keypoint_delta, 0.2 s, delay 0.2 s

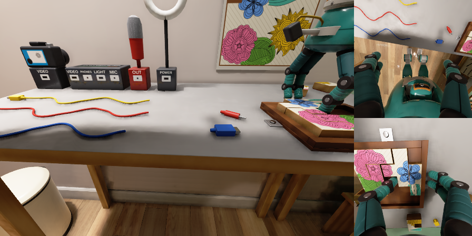R 265 95 276, 0 100 1, 3 -1 100, 63, tips 0 -41 146, 12 39 147, -12 39 147. L -67 -111 181, 0 100 0, 100 0 7, 126, tips 0 75 145, 12 -74 147, -12 -74 147. Base. Camera 909, 0 45 89, 100 0 0

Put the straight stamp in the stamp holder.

R500499498500500505500500496t500500500i500500500m500500500 L500500500 B500500500
